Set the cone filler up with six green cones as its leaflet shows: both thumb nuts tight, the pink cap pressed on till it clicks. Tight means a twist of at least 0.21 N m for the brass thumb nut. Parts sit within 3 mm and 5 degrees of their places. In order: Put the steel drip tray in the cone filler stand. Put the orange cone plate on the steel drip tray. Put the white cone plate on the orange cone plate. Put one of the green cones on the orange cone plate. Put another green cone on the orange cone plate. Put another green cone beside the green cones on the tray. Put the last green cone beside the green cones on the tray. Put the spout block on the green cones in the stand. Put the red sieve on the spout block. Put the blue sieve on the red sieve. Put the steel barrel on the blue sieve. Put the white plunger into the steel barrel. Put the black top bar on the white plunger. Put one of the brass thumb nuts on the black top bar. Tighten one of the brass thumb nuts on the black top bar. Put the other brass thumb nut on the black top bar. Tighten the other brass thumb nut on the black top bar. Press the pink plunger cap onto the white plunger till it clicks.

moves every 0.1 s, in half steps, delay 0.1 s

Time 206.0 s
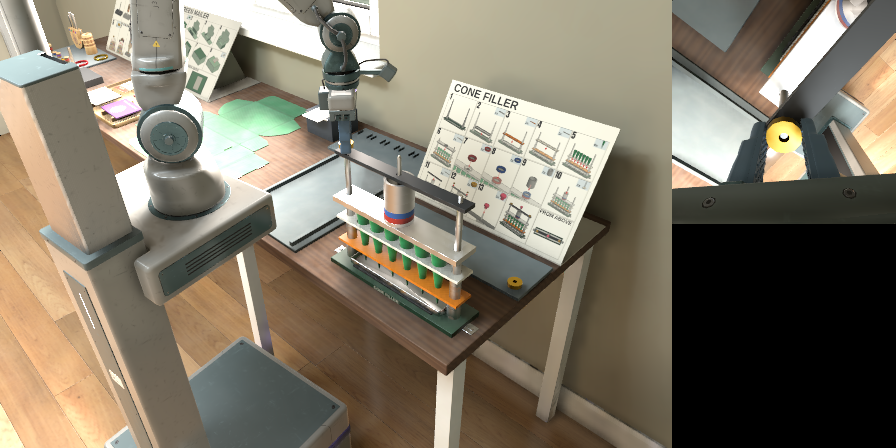C535 R499640511500600499473499404028e432522505

R500500500500602500500
R500500500498604499500
R500500500498604499500
R500500500501604498500
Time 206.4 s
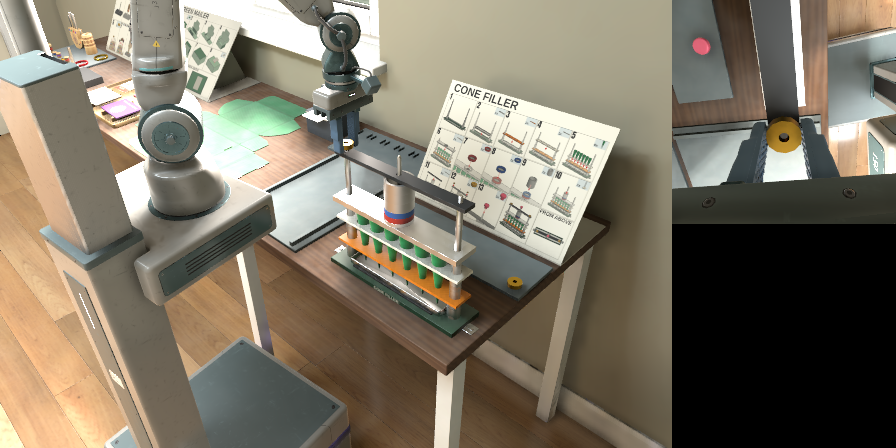C535 R498640510500600499413499451027e432522505

R500500500501604498500
R500500500500604500500
R500500500501604498500
R500500500501602498500
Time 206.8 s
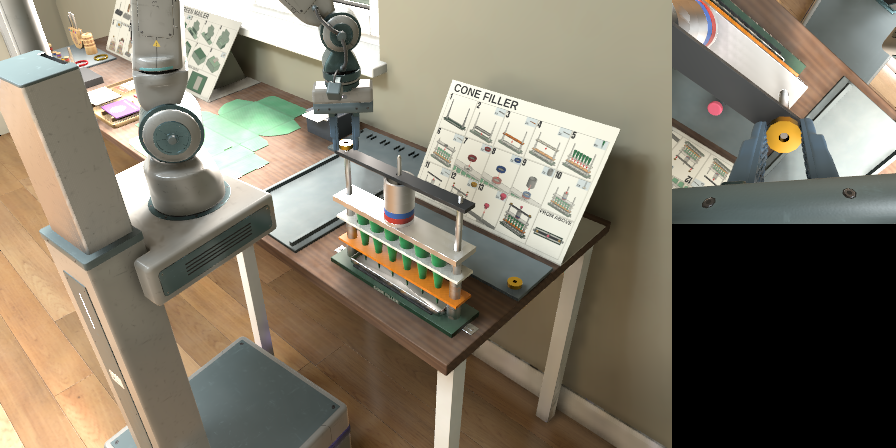C535 R497640510499600499404499527027e432522506

R500500500500602500500
R500500500500604500500
R500500500501596498500
R500500500500560500500
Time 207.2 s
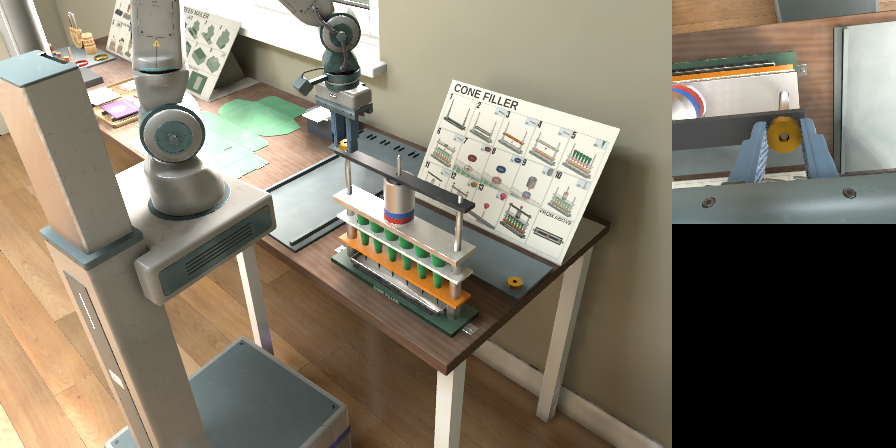C535 R496640511499600500449499586027e431522506

R500500500500522500500
hold
hold
R500500500500500500515
R500500500500500500511
